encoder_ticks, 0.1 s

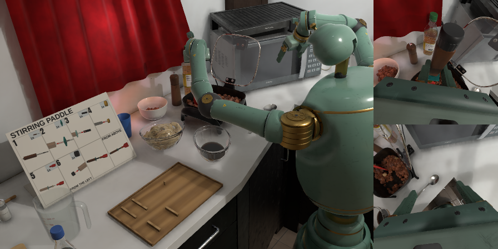R joints 127 46 -77 123 145 -136 -38, 441 -202 1194, 48 -12 -87, -26 -96 -1, 98. L joints 99 20 -58 61 95 -72 19, 739 82 1190, 65 -52 -56, -62 -78 1, 26. Torso joints 290. Base. Camera -498 1089 1801, 69 -51 -51, -63 -77 -8
3487,2570,1168,3443,3697,496,1612,98,3173,2274,1388,2744,3126,1225,2265,26,290,0,0,2048

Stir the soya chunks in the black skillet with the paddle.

3487,2570,1168,3442,3697,496,1611,98,3185,2285,1341,2805,3019,1225,2444,0,290,0,0,2048
